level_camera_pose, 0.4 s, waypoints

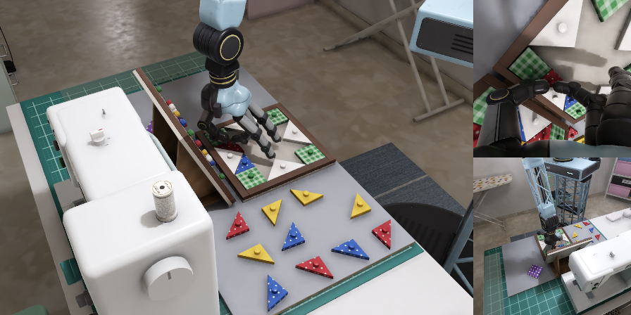R -27 811 910, 8 100 -3, 96 -8 -28, 5, tips 0 -17 158, 30 108 169, 0 12 161, -30 108 169. Camera 863, -1 69 72, 100 2 0
R493703477508600497596492472005t500500500i500500500m500500500r500500500

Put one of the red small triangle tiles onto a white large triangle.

R493704477508600497596492471000t500502499m500496498
